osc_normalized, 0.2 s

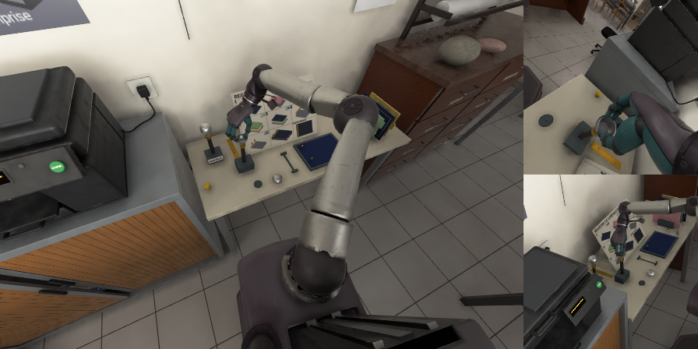R 591 76 209, 0 1 -100, -31 95 0, 31, tips 15 24 123, 23 69 124, 6 72 125, -10 40 59, -21 40 53. Camera 12 136 777, 55 -14 -82, -24 -97 0

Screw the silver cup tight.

[0.003, 0.007, 0.012, 0.004, 0.000, -0.333, 0.67, 0.006, 0.007, 0.000, 0.000, 0.000, 0.000, 0.000, 0.000, 0.000, 0.000, 0.000, 0.000, 0.000, 0.000, 0.000]
